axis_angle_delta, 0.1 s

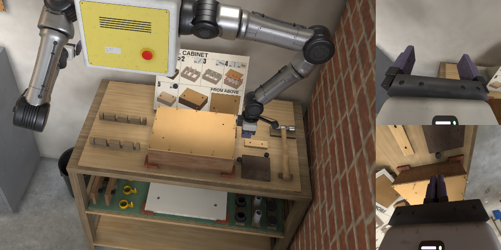R 36 -444 195, 0 0 -100, -100 0 0, 2. L 249 342 392, 97 5 -22, 3 -100 -8, 94. Base. Camera -1106 -267 1416, 69 4 -73, 11 -99 5

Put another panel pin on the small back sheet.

right position: 0.5 4.3 -1.3; rotation: 0.96 0.22 0.19 0.1; gripper: 0.0
left position: 0.0 0.0 0.0
base: 0.0 0.0 0.0
